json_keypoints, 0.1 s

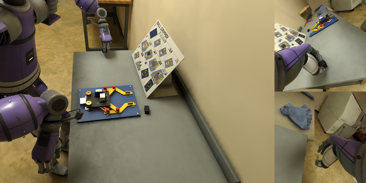R 341 -361 929, 0 0 -100, 2 -100 0, 28, tips 15 25 124, 24 68 125, 6 69 125, -10 40 66. L 233 442 883, 0 0 -100, -63 77 0, 16, tips 15 -31 124, 24 -63 125, 6 -62 125, -10 -42 56. Base. Camera 624 -582 1575, -9 71 -70, 97 22 10
{"right": {"points": [341.3, -360.4, 1049.2, 340.4, -336.6, 929.1, 341.2, -384.9, 929.2], "thumb": [14.9, 25.1, 124.2], "index": [23.6, 68.2, 124.9], "middle": [6.4, 68.7, 125.1], "ring": [-9.8, 40.4, 66.0]}, "left": {"points": [233.2, 442.3, 1002.9, 221.6, 456.4, 882.9, 244.6, 428.4, 882.8], "thumb": [15.3, -31.3, 124.0], "index": [23.8, -62.7, 125.1], "middle": [5.8, -62.3, 125.1], "ring": [-9.8, -42.3, 56.0]}, "base": [0.0, 0.0, 0.000]}

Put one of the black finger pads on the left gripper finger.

{"right": {"points": [341.3, -360.6, 1049.4, 340.3, -336.7, 929.3, 341.1, -385.0, 929.4], "thumb": [14.5, 25.3, 124.5], "index": [24.0, 67.4, 124.9], "middle": [6.3, 68.7, 125.1], "ring": [-9.8, 40.3, 65.5]}, "left": {"points": [233.0, 443.0, 1004.7, 226.1, 451.2, 884.7, 239.5, 434.8, 884.7], "thumb": [17.5, -57.4, 113.9], "index": [21.7, -49.1, 120.3], "middle": [5.3, -48.6, 118.7], "ring": [-9.8, -42.4, 55.9]}}
